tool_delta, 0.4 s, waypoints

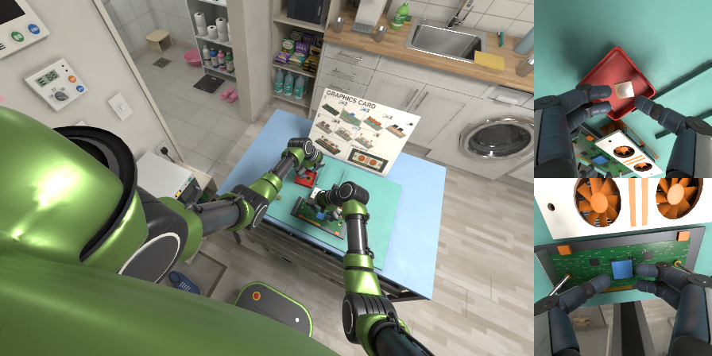R 228 865 359, 5 100 -2, 88 -5 -48, 31, tips 0 -24 129, 12 23 131, -12 23 130. L 192 865 559, 1 100 0, 94 -1 35, 28, tips 0 23 130, 12 -22 131, -12 -22 131. Base. Camera 917, 0 85 53, 100 0 0

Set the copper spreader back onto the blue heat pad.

R529538470519500500509t500494500i500505500m500505500 L460496470482496537511t500505500i500495500m500495500 B500500500
